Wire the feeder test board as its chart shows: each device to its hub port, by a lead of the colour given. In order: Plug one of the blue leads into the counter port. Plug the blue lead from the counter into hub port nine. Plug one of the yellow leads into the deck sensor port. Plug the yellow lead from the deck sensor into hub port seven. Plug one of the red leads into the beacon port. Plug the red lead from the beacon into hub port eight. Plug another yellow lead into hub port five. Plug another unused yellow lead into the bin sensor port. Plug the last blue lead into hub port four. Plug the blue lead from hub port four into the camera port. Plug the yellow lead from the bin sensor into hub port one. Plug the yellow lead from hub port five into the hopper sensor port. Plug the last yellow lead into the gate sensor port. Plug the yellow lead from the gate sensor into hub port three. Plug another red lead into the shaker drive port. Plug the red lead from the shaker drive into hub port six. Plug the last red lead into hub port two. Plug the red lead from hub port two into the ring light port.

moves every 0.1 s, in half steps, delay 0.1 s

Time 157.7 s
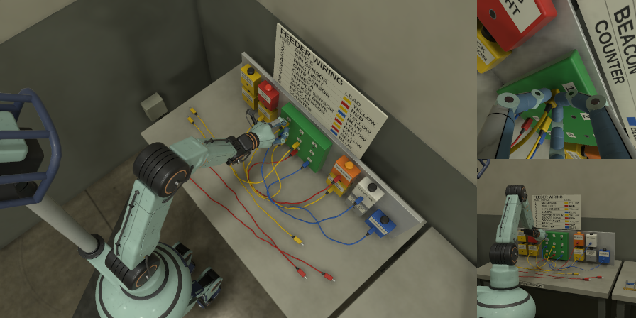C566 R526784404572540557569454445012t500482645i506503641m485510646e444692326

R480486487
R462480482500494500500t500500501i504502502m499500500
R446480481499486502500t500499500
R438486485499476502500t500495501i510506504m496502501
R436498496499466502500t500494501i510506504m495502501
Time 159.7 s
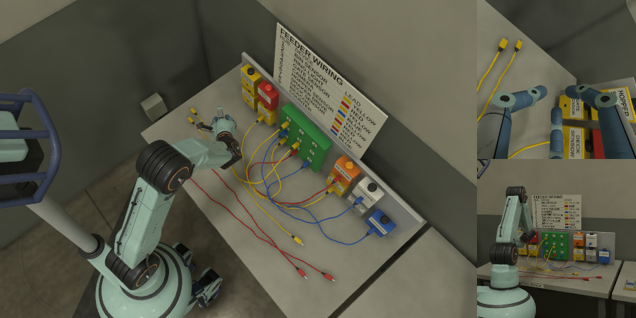C566 R466795423482547586580456541031t500476646i520511646m479512647e446695330

R456532552497462501500
R460530550497462501500
R462528547498462499500
R464532548498468499500
R462538549498478499500
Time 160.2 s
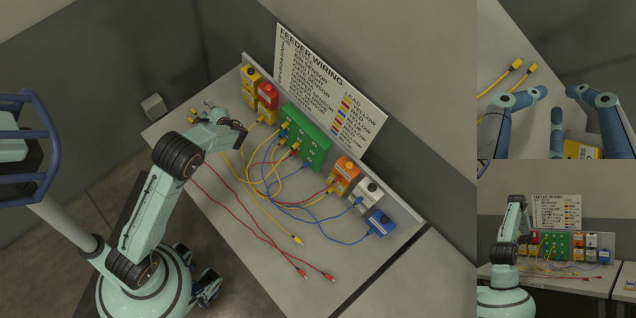C566 R453804436453549573559457568031t500476646i520511646m479512647e450708342

R468538541500488500500
R477530528
R488516514
R495508504
hold
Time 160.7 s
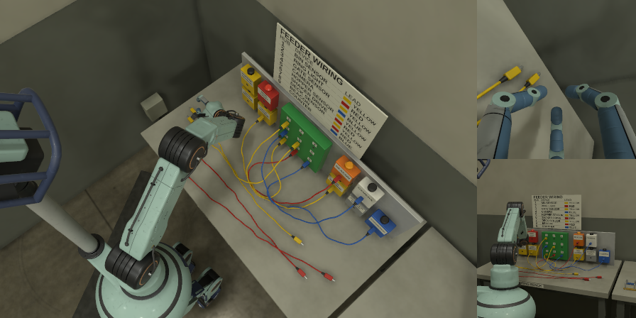C566 R446812445445550567552457574031t500476646i520511646m479512647e450718351

hold
R501500498t500501500i499500500m501499500
R493508493t500502499i497499499m503498499
R484518487t500508497i490494496m510494496
R479530481t500503499i497498499m503498499
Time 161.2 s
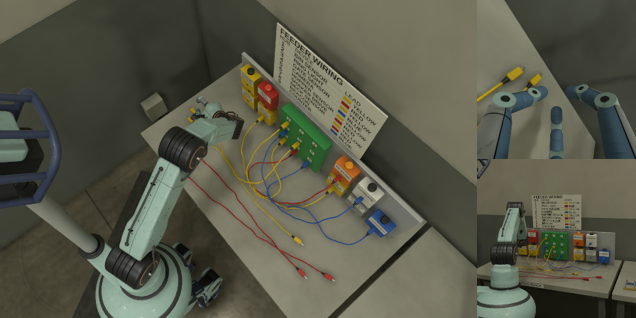C566 R445813444446550567552457574028t500478646i519511646m481511646e450718351

R479542481t500507498i492495496m509495496
R484552487500498500500t500498501i501501501m499500501
R491554496t500503499i495497498m505497498
R495544504t500496502i506504503m494504503
R493530510
